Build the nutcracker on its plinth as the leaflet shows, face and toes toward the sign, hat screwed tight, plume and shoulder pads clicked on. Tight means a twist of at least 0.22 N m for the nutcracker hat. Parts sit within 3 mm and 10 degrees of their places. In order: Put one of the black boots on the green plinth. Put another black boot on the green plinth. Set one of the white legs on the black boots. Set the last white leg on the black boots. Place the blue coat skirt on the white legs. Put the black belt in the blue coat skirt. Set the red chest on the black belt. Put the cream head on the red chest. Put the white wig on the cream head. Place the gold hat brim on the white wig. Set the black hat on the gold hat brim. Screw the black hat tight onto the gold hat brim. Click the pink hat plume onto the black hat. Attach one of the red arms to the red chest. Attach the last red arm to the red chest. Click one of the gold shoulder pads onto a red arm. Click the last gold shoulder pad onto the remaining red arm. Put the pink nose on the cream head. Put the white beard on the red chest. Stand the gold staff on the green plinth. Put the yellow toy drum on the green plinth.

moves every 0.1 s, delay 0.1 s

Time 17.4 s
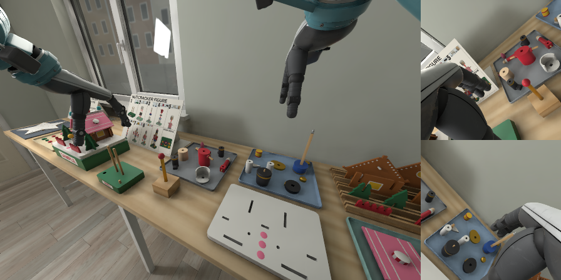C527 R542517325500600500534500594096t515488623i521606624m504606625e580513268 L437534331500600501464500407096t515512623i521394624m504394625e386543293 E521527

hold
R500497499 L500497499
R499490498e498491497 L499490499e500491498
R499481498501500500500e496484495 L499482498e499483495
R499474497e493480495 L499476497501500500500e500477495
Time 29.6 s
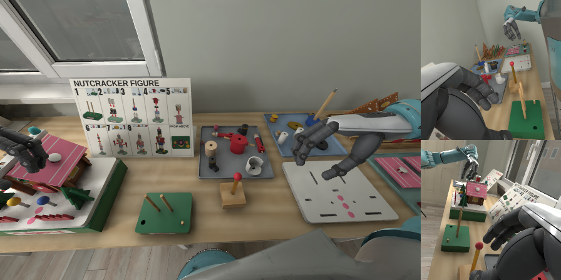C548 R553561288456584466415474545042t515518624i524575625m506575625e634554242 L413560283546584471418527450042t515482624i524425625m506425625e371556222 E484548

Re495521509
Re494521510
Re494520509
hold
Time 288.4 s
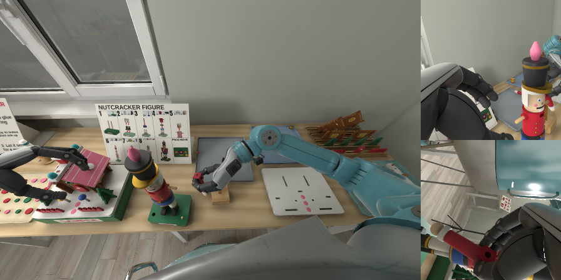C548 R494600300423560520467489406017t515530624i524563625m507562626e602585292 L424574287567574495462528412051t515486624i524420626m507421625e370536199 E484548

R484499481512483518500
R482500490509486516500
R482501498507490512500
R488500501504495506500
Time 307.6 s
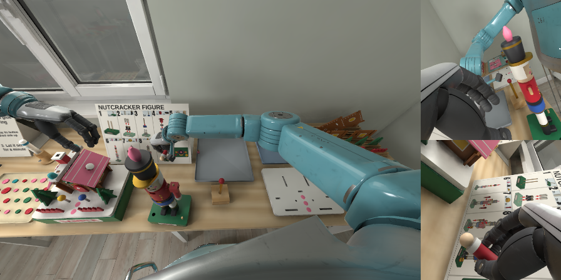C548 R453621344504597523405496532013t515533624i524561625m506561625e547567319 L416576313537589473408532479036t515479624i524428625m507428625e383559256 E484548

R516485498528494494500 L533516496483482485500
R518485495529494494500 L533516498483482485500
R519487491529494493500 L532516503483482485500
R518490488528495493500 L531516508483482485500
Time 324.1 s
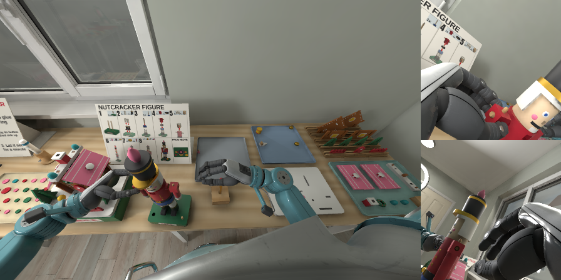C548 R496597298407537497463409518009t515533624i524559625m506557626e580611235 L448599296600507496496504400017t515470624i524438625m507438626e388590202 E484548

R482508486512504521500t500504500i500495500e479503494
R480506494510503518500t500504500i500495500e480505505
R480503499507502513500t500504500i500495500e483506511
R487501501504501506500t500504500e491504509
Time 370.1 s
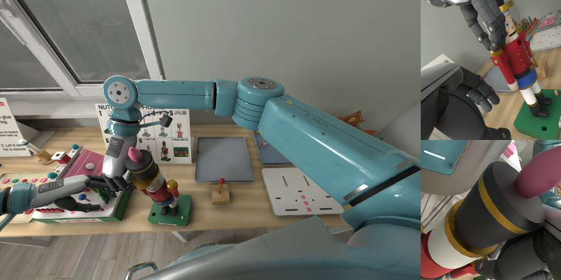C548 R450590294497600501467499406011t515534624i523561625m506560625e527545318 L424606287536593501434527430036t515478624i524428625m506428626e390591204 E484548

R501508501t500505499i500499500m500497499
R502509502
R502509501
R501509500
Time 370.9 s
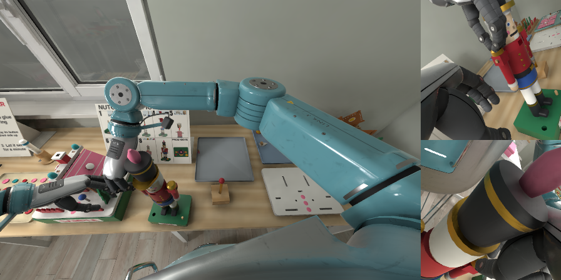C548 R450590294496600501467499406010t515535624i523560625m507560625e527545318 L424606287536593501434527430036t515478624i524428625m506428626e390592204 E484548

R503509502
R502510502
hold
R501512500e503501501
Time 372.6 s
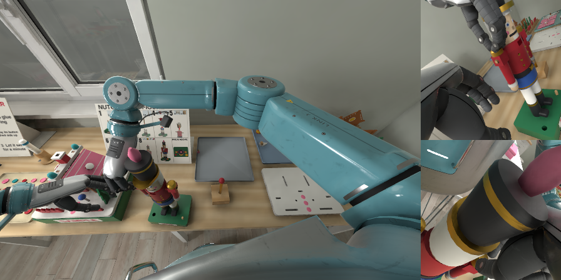C548 R450590294499600500472500404011t516535623i523561625m506561624e524544316 L424606287536593501433527430036t515478624i524428625m506428626e389591204 E484548

R501515502t499487502m500511503
R502512502m500509503
R501504501t500503500m500503501
Rt500508500m501500500
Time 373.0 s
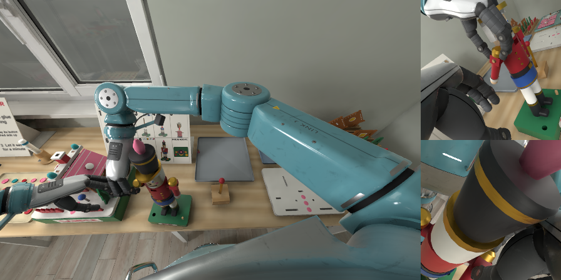C548 R450594295506600499481500402033t515523625i524570625m506571625e518546313 L424606287536593501434527430036t515478624i524428625m506428626e389591204 E484548

Rt500503499i500501500m500499499
Rt500505499i499498500m500496499
Rt501508498i499495500m499494499
Rt501512497i499493499m500493498
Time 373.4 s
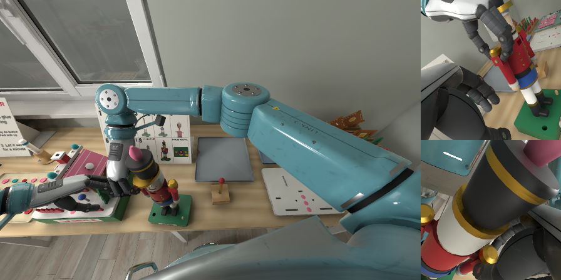C548 R450595295506600500481501402027t515528624i524570625m506571625e519546313 L424606287536593501433527430036t515478624i524428625m506428626e389591204 E484548

Rt500500501i500498501m500501501
Rt499497501i500501500m501500500
Rt500502499i500498499m500497499
Rt501509497i500495498m500494498
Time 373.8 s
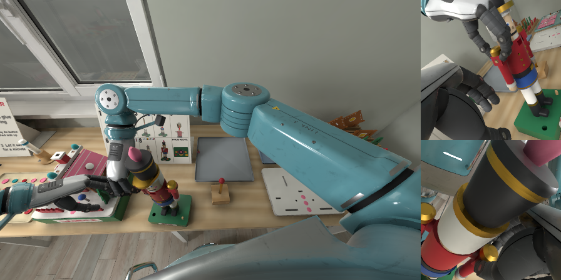C548 R450595295506600500481501402021t516532624i524567626m506569625e519546313 L424606287536593501434527430036t515478624i524428625m506428626e389591204 E484548

Rt501511497i500494499m499493498
hold
Ri499495499
hold
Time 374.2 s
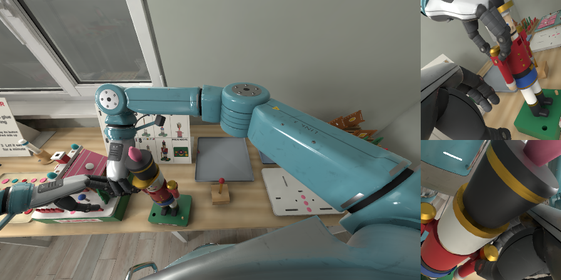C548 R450595295506600500481501402018t516533623i524565625m506567625e519546313 L424606287536593501434527430036t515478624i524428625m506428626e389591204 E484548

R500501500
R500503500i499495499
R500503500
hold
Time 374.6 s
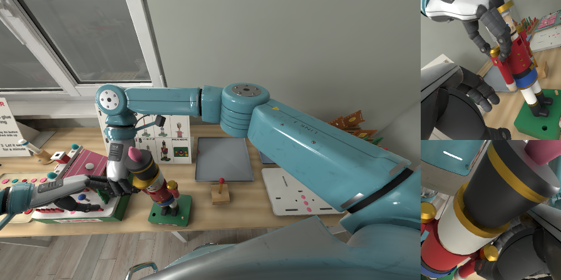C548 R450595295506600500481501402018t516533623i523565625m506566625e518546313 L424606287536593501434527430036t515478624i524428625m506428626e389591204 E484548

hold
R500501500
R500500500
hold
hold
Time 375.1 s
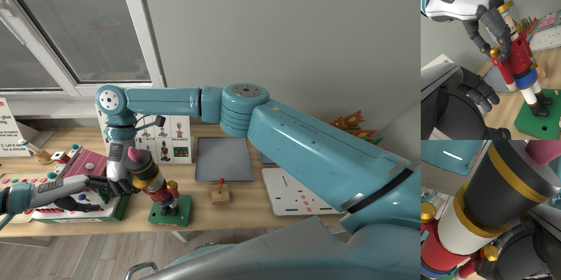C548 R450595295506600500481501402018t516533623i523565625m506566625e518546313 L424606287536593501434527430036t515478624i524428625m506428626e389591204 E484548

R500499500t499507498i500496499m500496499
Rt499504499i500497499m500497499
R500499500t499503500i500498500m500498500
R500498500t500502500
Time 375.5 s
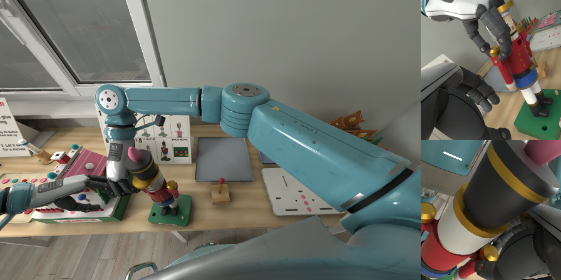C548 R450595295506600500481501402018t515533624i523565625m506567625e518546313 L424606287536593501434527430036t515478624i524428625m506428626e389591204 E484548

R500497500i500499500m500499500
R500497500t500502499
R500496500i500500499
R500495500t500501499
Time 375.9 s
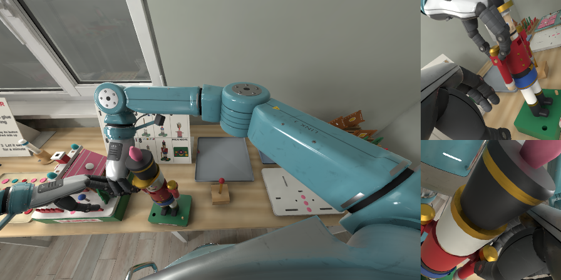C548 R450594295506600500481501402020t515531624i524565625m506567625e518546313 L424606287536593501434527430036t515478624i524428625m506428626e389591204 E484548

R500495500m500499500
R500496500t500502500i500499500
R500496500
R500495500t500501500
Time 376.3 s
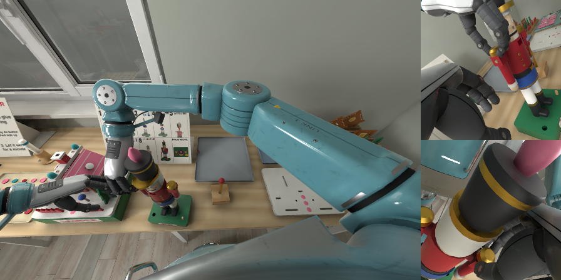C548 R450592295506600500481501402020t515531624i524565625m506567626e519545313 L424606287536593501434527430036t515478624i524428625m506428626e389591204 E484548

hold
hold
Rt500502500
R499500501
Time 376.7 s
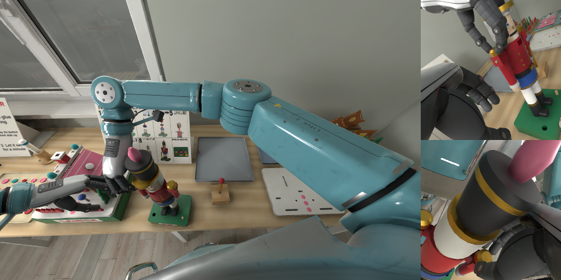C548 R450591295506600500481501402020t515531624i524565625m506567626e519544313 L424606287536593501434527430036t515478624i524428625m506428626e389591204 E484548

hold
R500500500m500498499
hold
Rt500499500i500501501m500500499
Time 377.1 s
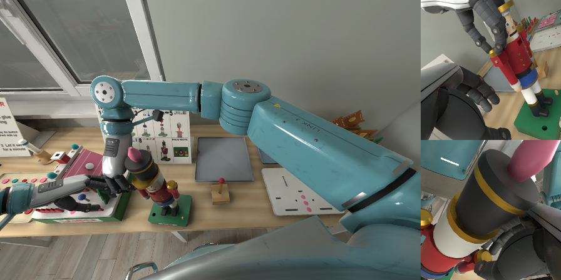C548 R450591295506600500481501402019t515532624i524565625m506567625e518544313 L424606287536593501434527430036t515478624i524428625m506428626e389591204 E484548

Rt500494500i500504500m500503500
Rt500491500i500506500m500505500
Rt500492500m500505501
hold
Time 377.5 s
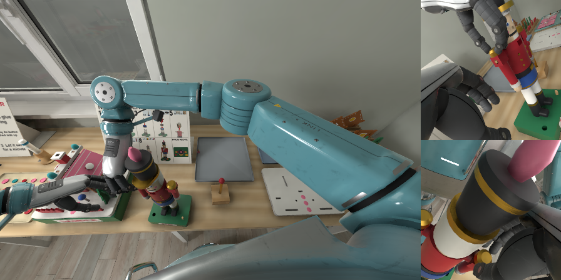C548 R450591295506600500481501402026t515527624i524568625m506569625e518544313 L424606287536593501434527430036t515478624i524428625m506428626e389591204 E484548

Rm500501500
Ri500501500
hold
hold
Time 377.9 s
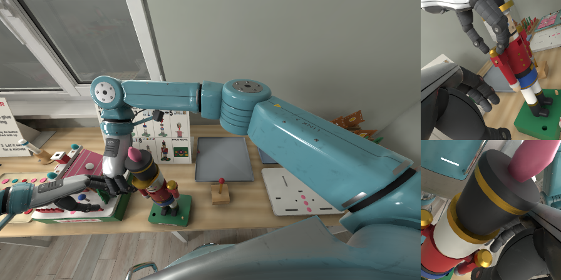C548 R450591295506600500481501402033t515523624i524571625m506571625e518544313 L424606287536593501434527430036t515478624i524428625m506428626e389591204 E484548

hold
hold
R500498500
R500490500500502500500
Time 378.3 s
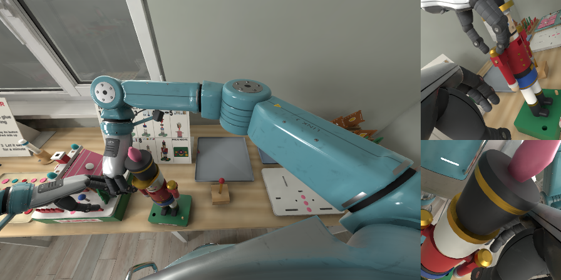C548 R450591295506600500481501402034t515522624i524572625m506571625e518544313 L424606287536593501434527430036t515478624i524428625m506428626e389591204 E484548

R500481500500506500500e505487504
R501480503501514500500
R504484507501522500500
R507492512500526500500
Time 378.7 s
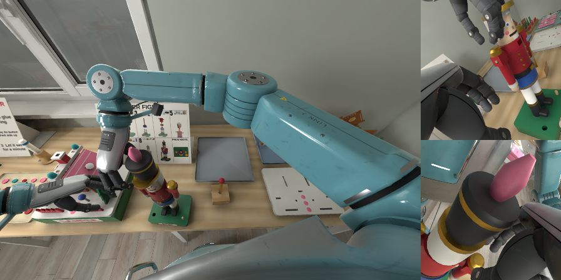C548 R450585295506600500471502404034t515522624i524572625m506571625e521540315 L424606287536593501434527430036t515478624i524428625m506428626e390591204 E484548

R509498517500528500500
R509503519501529500500e534494513
R509504519501529500500e533492510
R510505519500529500500e532493508 Le502501501
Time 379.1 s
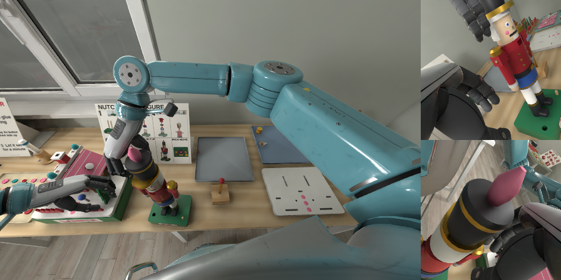C548 R453583302505600499435503424034t515522624i524572625m506571625e535538321 L424606287536593501434527430036t515478624i524428625m506428626e389591204 E484548

R510506519500529500500e530491506
R510507519501528500500
R509505519501528500500
R509506518501529500500
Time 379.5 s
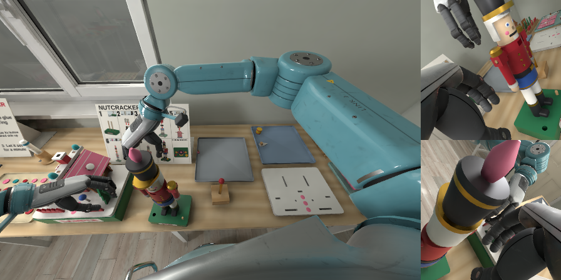C548 R457586311505600498409503458034t515522624i524572625m506571625e547535324 L424607287536593501433527430036t515478624i524428625m506428626e390592204 E484548

R509506518501529500500
R510507518501529500500
R510507518501529500500e510484498
R509506518501529500500e506483497
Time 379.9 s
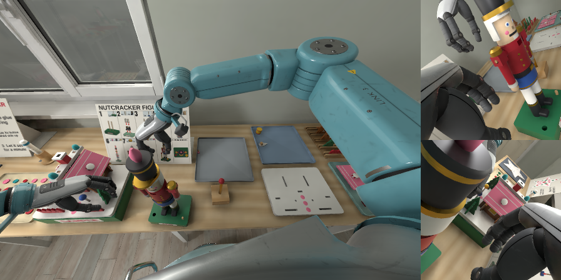C548 R461589318504600497400504494034t515522624i524572625m506571625e555529324 L424607287536593501434527430036t515478624i524428625m506428626e390592204 E484548

R508506518501529500500
R508506518501529501500
R509506518501529500500
R510507519501529500500
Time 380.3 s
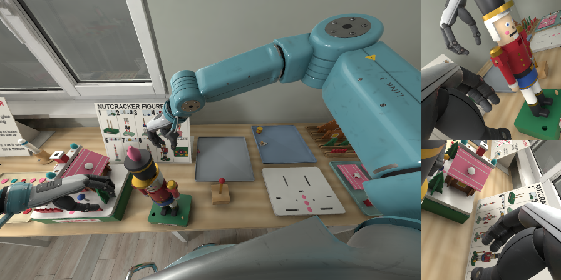C548 R465590326502600498409503542034t515522624i524572625m506571625e557523323 L424605287536593501434527430036t515478624i524428625m506428626e390592204 E484548

R509507519501529500500
R508508518501529500500
R508508518501529500500
R509508518501529500500e489502500
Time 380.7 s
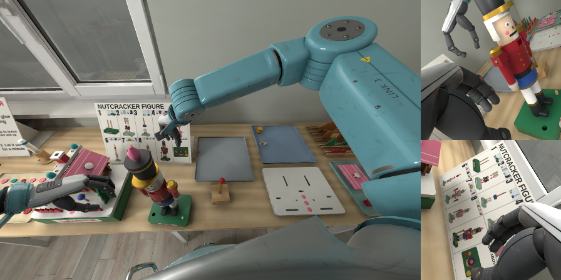C548 R469593335501600498435502576034t515522624i524572625m506571625e555524323 L424605287536593501434527430036t515478624i524428625m506428626e390592204 E484548

R509507518501529500500e486501499
R509508517501529500500e484503499
R509509517501528500500
R508508518502528500500
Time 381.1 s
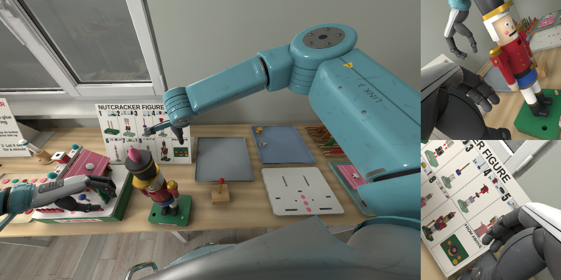C548 R473598343500600499473501596034t515522624i524572625m506571625e550526323 L424606287536593501433527430036t515478624i524428625m506428626e390592204 E484548

R509509518501527499500
R510511520501522499500
R512515525501515500500
R516523531501508500500
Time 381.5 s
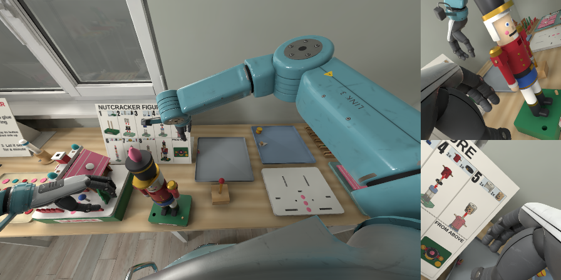C548 R477602351500600500511500599034t515522624i524572625m506571625e544531323 L424606287536593501434527430036t515478624i524428625m506428626e390592204 E484548

R517530534e505515502
R515538529500500500500
R511544521
R507549512
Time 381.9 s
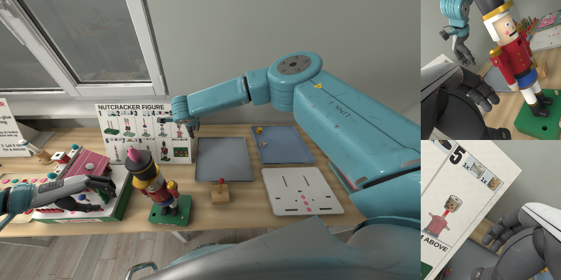C548 R484614364501600500518500598034t515522624i524572625m506571625e545538324 L424606287536593501434527430036t515478624i524428625m506428626e390592204 E484548

R503550505
R501545501e495535494
R500536500
R500521499
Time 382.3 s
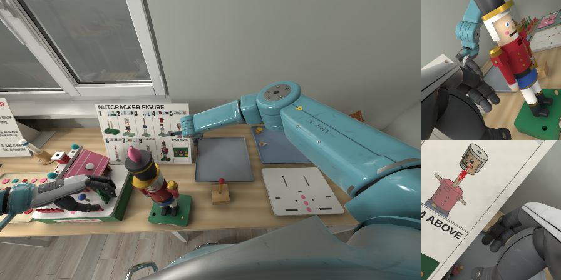C548 R486635367501600500518500598034t515522624i524572625m506571625e543553322 L424606287536593501433527430036t515478624i524428625m506428626e390592204 E484548

hold
hold
hold
hold
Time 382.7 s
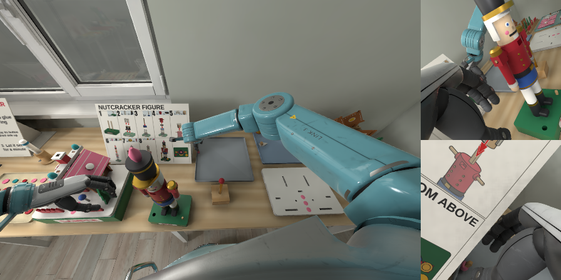C548 R486640367500600500518500598034t515522624i524572625m506571625e542557321 L424606287536593501434527430036t515478624i524428625m506428626e390592204 E484548

Rt500496501i499505502m500496498
Rt500486502i497516502m499483487
Rt500475500i494526500m499474469
Rt501473499i494524498m500477460
Rt501478497i495518496m501490468
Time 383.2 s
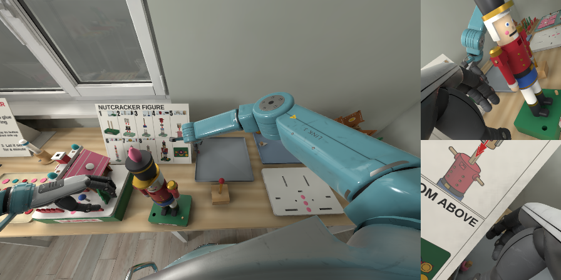C548 R486640367500600500518500598046t515510626i521587627m505554611e542557321 L424606287536593501434527430036t515478624i524428625m506428626e390592204 E484548

Ri497509497m501498480
hold
Rm500500495
Rm500500498
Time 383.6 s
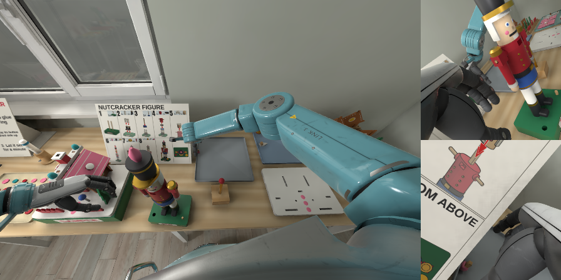C548 R486640367500600500518500598071t515488623i516605624m506543576e542557321 L424606287536593501434527430036t515478624i524428625m506428626e390592204 E484548

Lt500503501i499497501m500502498
Lt500512502i497487502m499515489
Lt500523501i496479501m499527471
Lt501528498i495473498m500524460
Lt501523497i494480497m501513465
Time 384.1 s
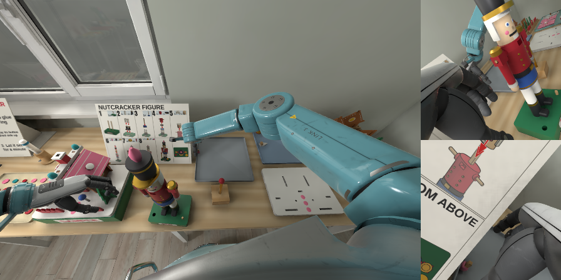C548 R486640367500600500518500598072t516488623i516606623m506543574e542557321 L424606287536593501434527430045t514490626i521415627m505444613e390592204 E484548

Li495488497
Lm500502492
Lm500500495
hold
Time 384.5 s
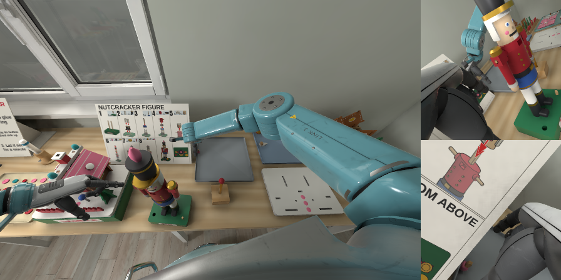C548 R486640367500600500518500598072t516488623i515606623m506543574e542557321 L424606287536593501434527430071t515512623i516395624m506457579e390592204 E484548

Re502506500
Re508516498
R500501500e510524495
Re510526493
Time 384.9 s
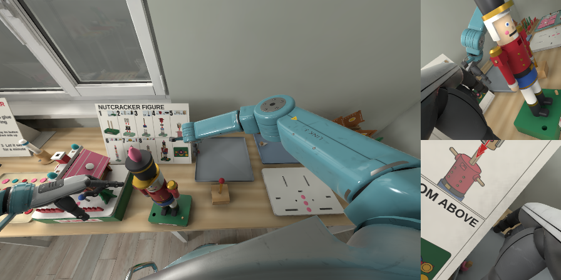C548 R486640367501600500518500598072t516488623i515606623m506543574e544560321 L424606287536593501434527430072t515513623i515394624m506457575e390592204 E484548

Re508526492
Re506526491
Re504526489
R500500500e502525487
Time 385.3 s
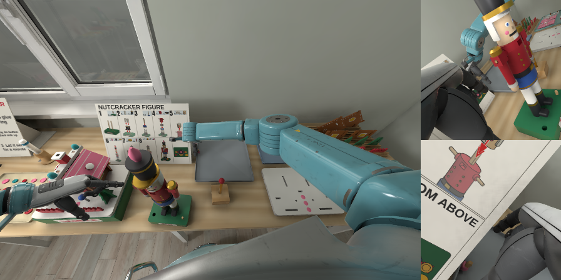C548 R486640367501600500518500598072t516488623i515606623m506543574e547571317 L424606287536593501434527430072t515513623i515394624m506457575e390592204 E484548

Re500524486
Re498524485
Re496523484
Re494522483
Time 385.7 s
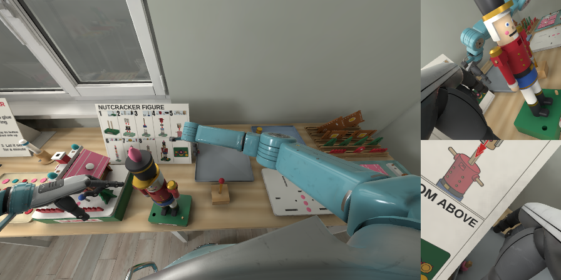C548 R486640367500600500518500598072t516488623i515606623m506543574e547581312 L424606287536593501433527430072t515513623i515394624m506457575e390592204 E484548

Re492520482
Re490519481
Re488518481
Re490514484
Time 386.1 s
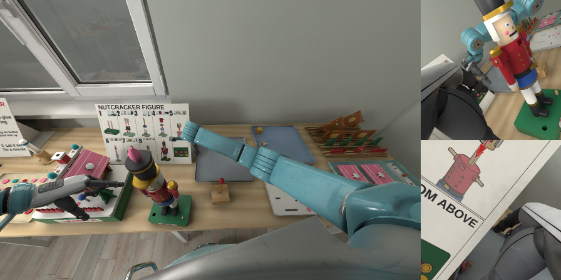C548 R486640367500600500518500598072t516488623i515606623m506543574e544590304 L424606287536593501433527430072t515513623i515394624m506457575e390592204 E484548

hold
hold
hold
hold
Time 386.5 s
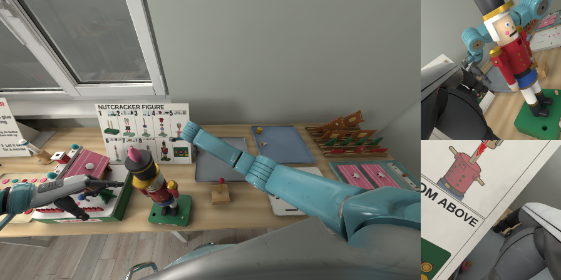C548 R486640367500600500518500598072t516488623i515606623m506543574e541593300 L424606287536593501434527430072t515513623i515394624m506457575e390592204 E484548

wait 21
Rt500505501i500488502
Rt500510501i500483502
Rt500512501i500483501
Rt500513500i500487500
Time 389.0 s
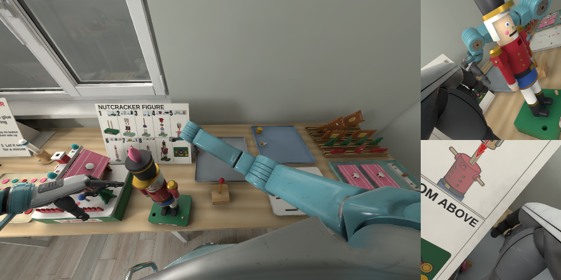C548 R486640367500600500518500598058t516495624i516592625m506543574e541593300 L424606287536593501434527430072t515513623i515394624m506457575e390592204 E484548

Rt499512500i499488500
Rt499513500i499487500
Rt500513500i500488500
Rt500511500i500488500
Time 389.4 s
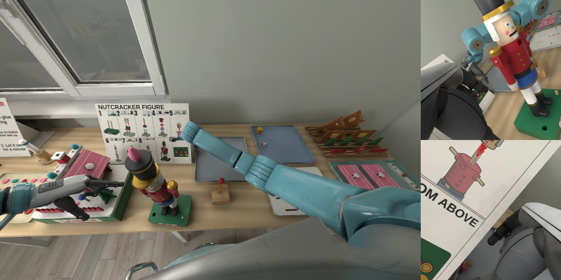C548 R486640367500600500518500598035t515510624i515576625m506543574e541593300 L424606287536593501434527430072t515513623i515394624m506457575e390592204 E484548

Rt500510500i500495500
Rt500509500i500495500
Rt500510500i500496500
Rt500500499i500495499
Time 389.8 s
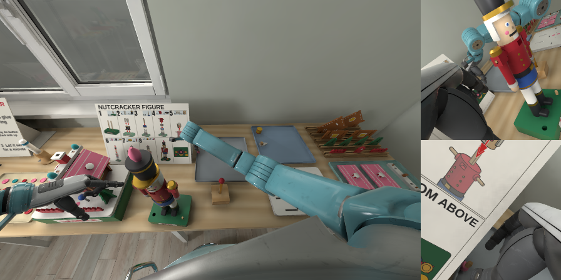C548 R486640367500600500518500598018t515522624i515568626m506543574e541593300 L424606287536593501434527430072t515513623i515394624m506457575e390592204 E484548

Rt500500499i500498500
Rt500501500
Rt501505500i501497500m500500499
Rt500500501i500499500m500501500
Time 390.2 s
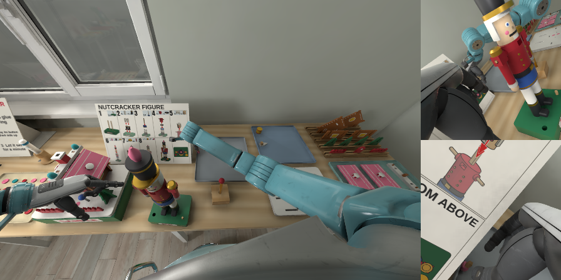C548 R486640367500600500518500598015t515525624i515566626m506543574e541593300 L424606287536593501434527430072t515513623i515394624m506457575e390592204 E484548

Rt500500501m500500501
Rt500503499i500497499m500500499
R500504500500498500500t500503500i500501500m500500501
R498512500500493500500
R498517499500490500500m500500501
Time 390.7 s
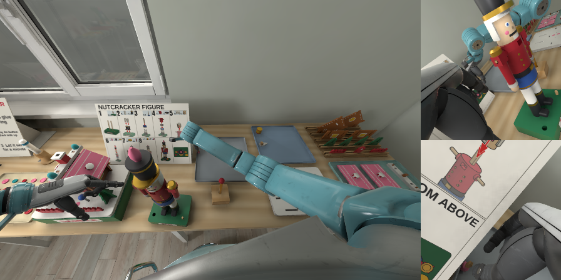C548 R486640367500600500517500599010t515528624i516563625m506544574e542593300 L424606287536593501434527430072t515513623i515394624m506457575e390592204 E484548

R499517499500492500500
R500515500500496500500
R500511500
R500507500
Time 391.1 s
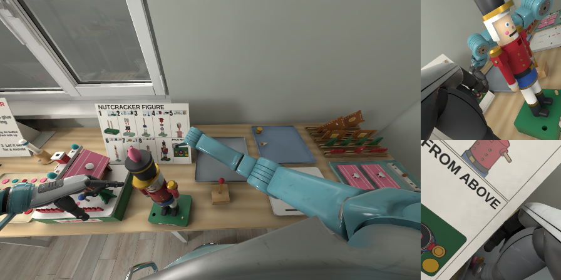C548 R485647367501600500506500600011t515528625i516565625m506544575e543595299 L424606287536593501434527430072t515513623i515394624m506457575e390592204 E484548

hold
R500501500
Rt500503500i500498500
Rt500506500i500496500
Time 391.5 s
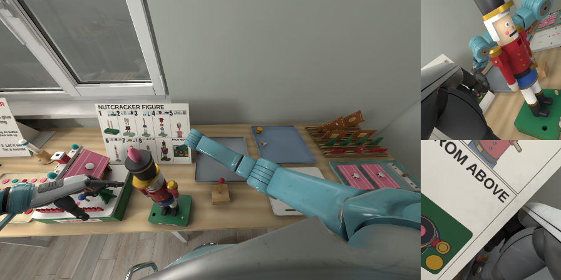C548 R485649367501600500506500600011t515528625i516565625m506544575e543595299 L424606287536593501434527430072t515513623i515394624m506457575e390592204 E484548

Ri500495500
Rt500505500i500495500
Rt500505500i500495500
Rt500505500i501495500
